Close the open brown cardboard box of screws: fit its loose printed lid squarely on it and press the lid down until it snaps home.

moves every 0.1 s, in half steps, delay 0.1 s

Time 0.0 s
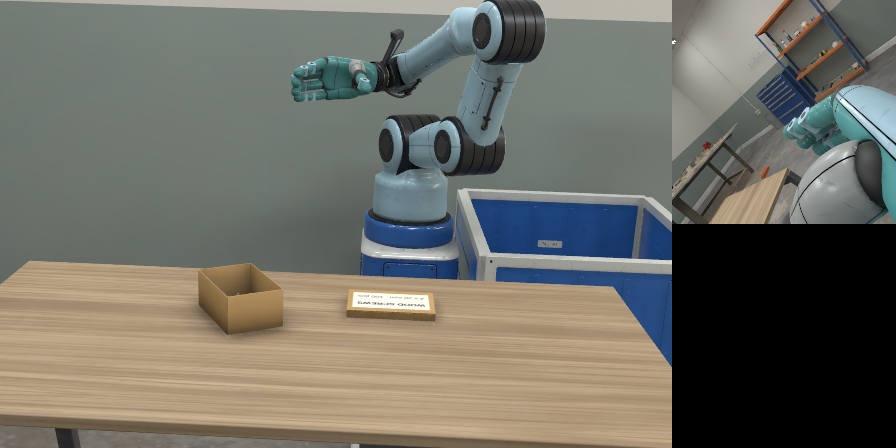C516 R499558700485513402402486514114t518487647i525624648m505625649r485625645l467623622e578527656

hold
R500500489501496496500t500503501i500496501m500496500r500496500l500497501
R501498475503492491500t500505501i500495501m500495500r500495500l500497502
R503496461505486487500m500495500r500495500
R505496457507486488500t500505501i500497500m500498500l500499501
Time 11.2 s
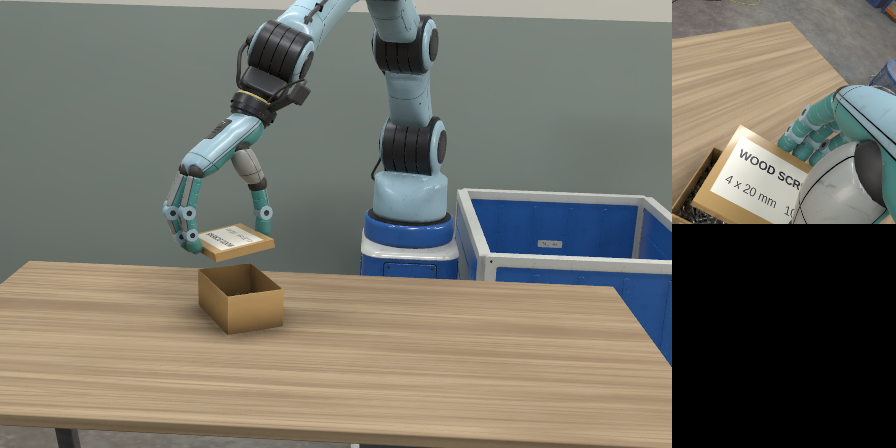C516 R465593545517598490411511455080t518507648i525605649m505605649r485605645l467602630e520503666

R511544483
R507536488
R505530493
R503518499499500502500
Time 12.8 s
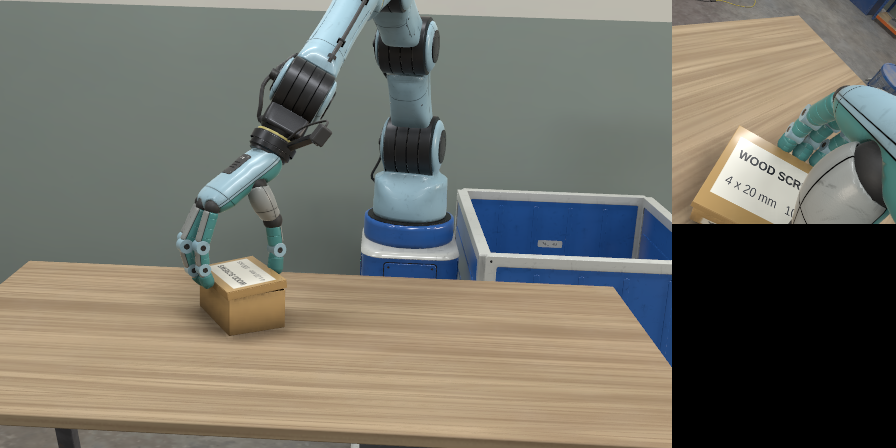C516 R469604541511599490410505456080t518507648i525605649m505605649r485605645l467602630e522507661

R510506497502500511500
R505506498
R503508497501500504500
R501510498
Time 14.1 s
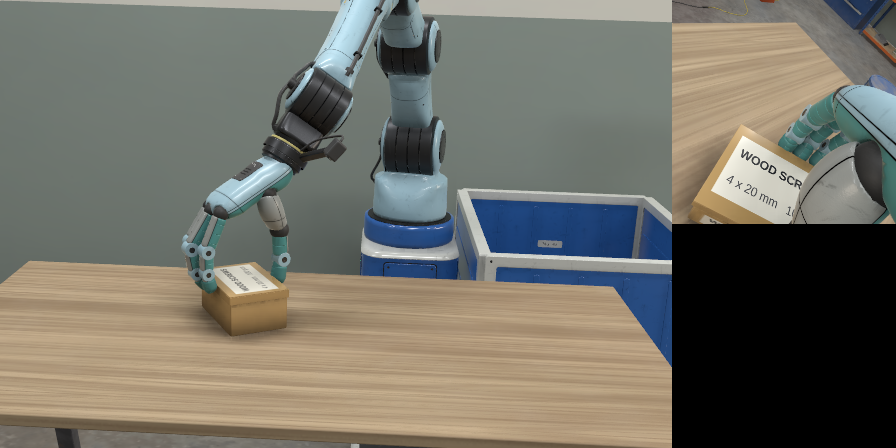C516 R470606540504599491410500456079t518507648i525604649m505605649r486605645l467602630e525508660

R502510501t501525498r500497500
R502512501t501522499m500493499l500498500
R502514501t501521499
R501516503t501520499
R501518503
Rt501519499
R501520503m500494500
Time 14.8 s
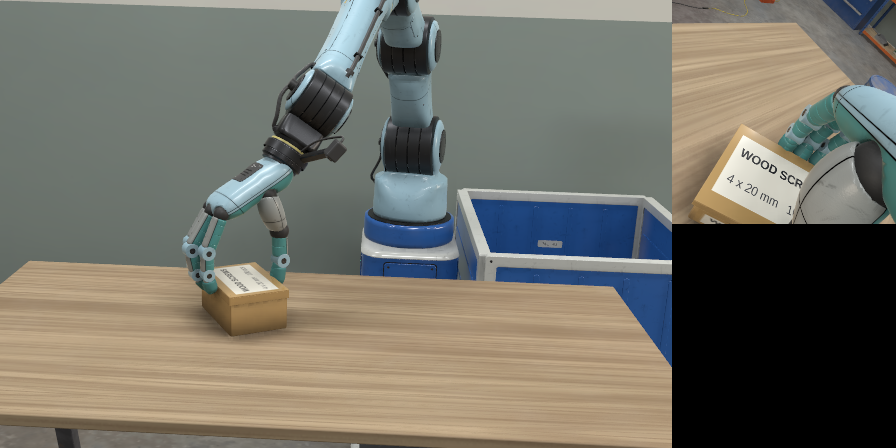C516 R470606540504599490410499456078t518508648i525604649m505604649r486605644l467600630e525509660

R501520503i500490500
R501522503
R501524503
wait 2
R501512503
R501502503
R502494501
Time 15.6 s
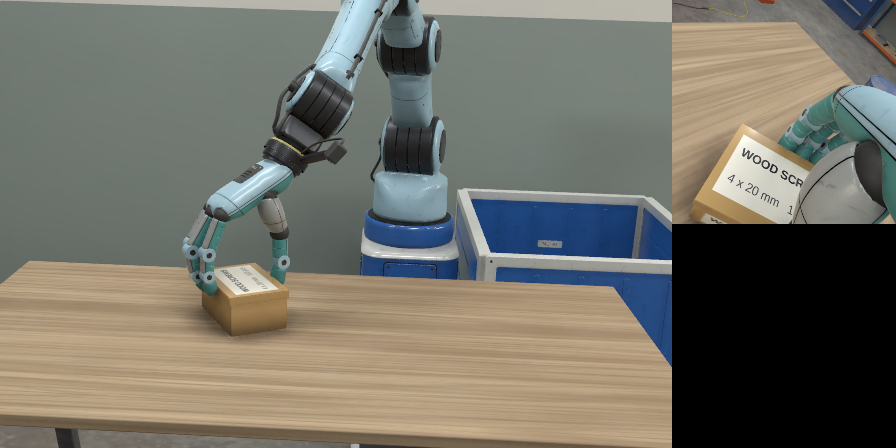C516 R470606540504599490410499456078t518508648i525604649m505604649r486605644l467600630e525509660

R502486501
R502480501
R500474500
R500480500
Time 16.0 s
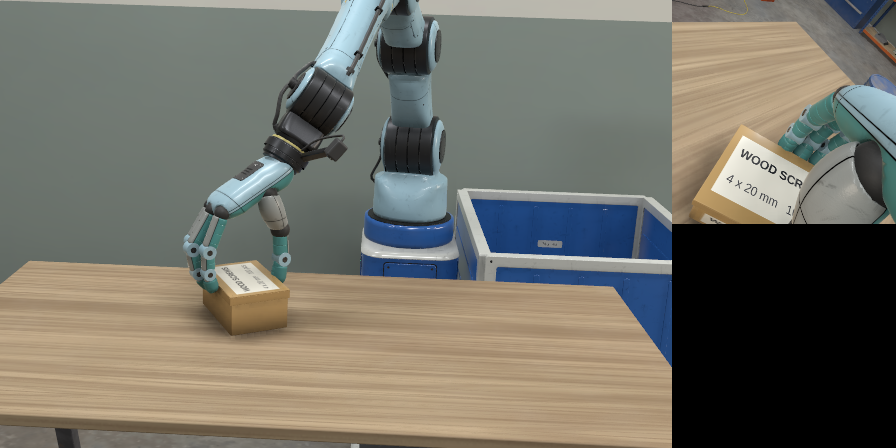C516 R471605540504600491410500456078t518508648i525604649m505604649r486605645l467600630e525508660

hold
R500494500
hold
hold
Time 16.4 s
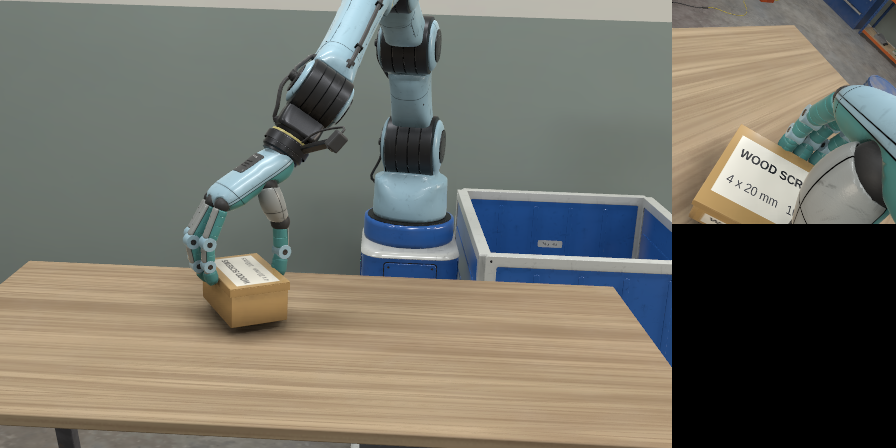C516 R471603540504599491410500456078t518508648i525604649m505604649r486605645l467600630e525507660

hold
R499508502
R500518500
R499524502
R500522500t500514499i500492500m501495499r499498500
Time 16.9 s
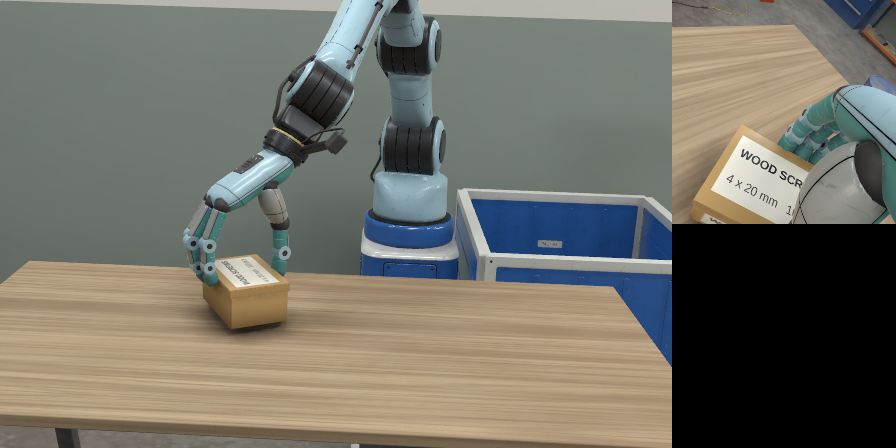C516 R470604540504600491410500456078t518508648i525604649m505604649r486605645l467600630e525508660

Rt500505500i500497500m500498500r500499500
R500506500t500499500i500501500m500501500r500501500
Rl500501500
Ri500501500m500501500r500502500l500502500
